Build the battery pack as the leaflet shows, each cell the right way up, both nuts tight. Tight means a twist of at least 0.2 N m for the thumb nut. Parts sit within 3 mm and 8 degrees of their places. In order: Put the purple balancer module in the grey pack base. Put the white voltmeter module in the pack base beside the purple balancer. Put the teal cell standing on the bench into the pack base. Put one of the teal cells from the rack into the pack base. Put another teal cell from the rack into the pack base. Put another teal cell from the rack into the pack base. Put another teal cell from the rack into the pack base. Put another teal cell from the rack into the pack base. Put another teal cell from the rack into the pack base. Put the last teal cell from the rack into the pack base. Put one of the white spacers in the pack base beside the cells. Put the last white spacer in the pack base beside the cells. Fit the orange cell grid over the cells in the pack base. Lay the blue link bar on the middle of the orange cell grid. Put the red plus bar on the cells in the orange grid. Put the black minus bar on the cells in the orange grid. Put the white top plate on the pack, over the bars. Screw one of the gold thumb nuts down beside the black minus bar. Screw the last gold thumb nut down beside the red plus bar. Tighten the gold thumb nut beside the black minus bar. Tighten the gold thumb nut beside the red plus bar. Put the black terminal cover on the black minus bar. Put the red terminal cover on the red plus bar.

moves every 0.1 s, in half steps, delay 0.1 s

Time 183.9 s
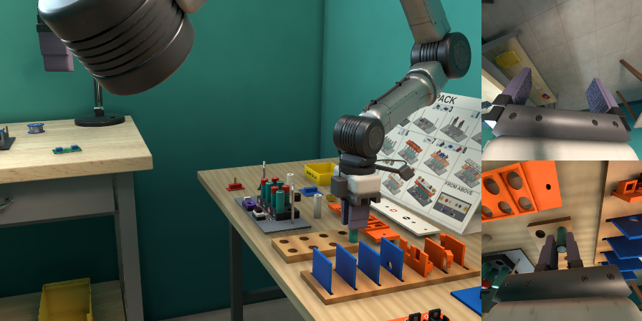C516 R559599477499600492528493404017e609521530 L443516428501600504478504402094e474500360

R500474502
R497450506e507490518
R491434515
R472430539
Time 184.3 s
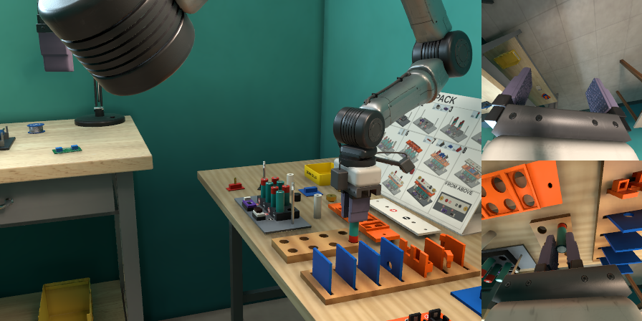C516 R558593477499600492528493404017e610519532 L443516428501600504478504402094e474500360

R453436564
R436448585
R428462594
R426476597
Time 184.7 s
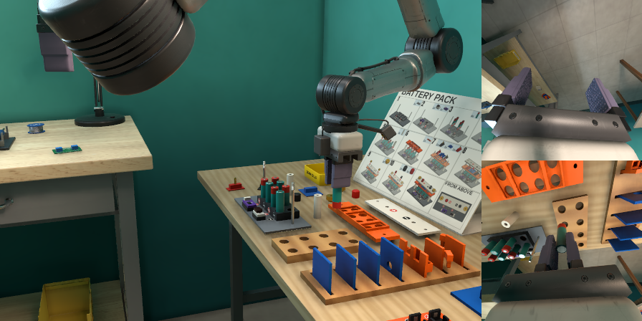C516 R552581487499600492528493404017e608517542 L443516428501600504478504402094e474500360

R427488594
R437512581
R453538564
R472552537
